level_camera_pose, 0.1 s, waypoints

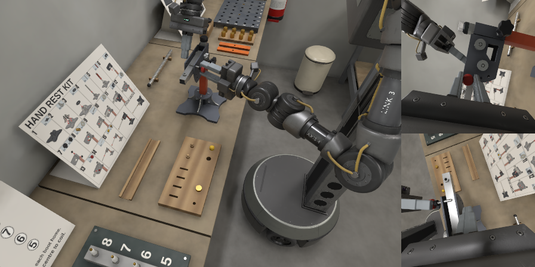R -47 482 743, -15 91 -39, -93 0 36, 0. L 17 492 680, -81 -2 59, -2 100 1, 23. Base. Camera 771, 1 77 64, 100 -1 0
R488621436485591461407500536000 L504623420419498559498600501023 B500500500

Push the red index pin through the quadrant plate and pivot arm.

R489621435485591461407500536000 L504623420419498558498600501017
